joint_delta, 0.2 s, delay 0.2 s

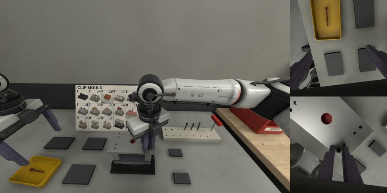R joints 99 17 -89 104 -81 92 -124, 383 -15 159, 0 0 -100, 51 -86 0, 17. L joints 102 77 -90 109 -83 100 -60, 395 397 177, 0 0 -100, 100 -4 0, 128. Torso joints 394. Base. Camera 160 -1 527, 86 -1 -51, -1 -100 0

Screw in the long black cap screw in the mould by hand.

R486500513499491511168500 L499501499501499498500500 T501 B500500500
